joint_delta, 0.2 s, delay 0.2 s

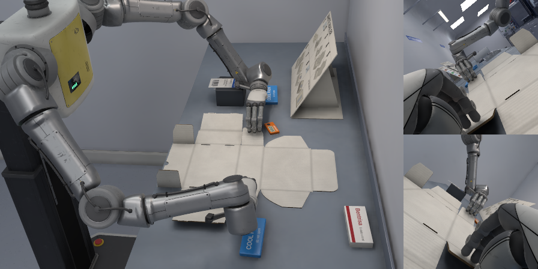R joints 33 29 -16 71 102 -80 -79, 636 -158 27, -1 51 -86, -1 86 51, 20, tips 16 33 134, 25 69 135, 6 69 135, -11 69 131. L joints 66 49 -122 61 26 64 37, 633 222 29, 1 -52 -85, 0 85 -52, 20, tips 16 -33 134, 25 -68 135, 6 -69 136, -11 -69 131. Torso joints 832. Base. Camera 771 -1215 988, -18 81 -56, 98 17 -8

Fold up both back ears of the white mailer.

R504501489585488525586499t501500500m500500500r500500500 L547533519601485431523501t501500500i500500500m500500500r500500500 B500500500
